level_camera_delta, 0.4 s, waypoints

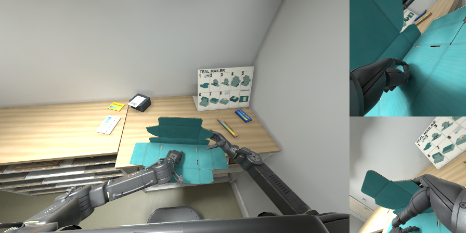R 151 492 296, -100 0 4, 4 3 100, 81, tips 13 -11 103, 18 89 104, 4 90 105, -11 90 102, -24 88 85. L 11 650 253, 7 99 14, -41 15 -90, 0, tips 28 -66 80, 24 -91 102, 5 -34 54, -8 -31 49, -18 -32 45. Base. Head -3 48. Camera 1511, 0 74 67, 100 0 0

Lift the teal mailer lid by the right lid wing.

R498514460517500499500t500500500i500500500m500500500r500500500l500499500 L500505500498500501500t500500500i498507502m500500500r500500500l500500500 B500500500 E499500
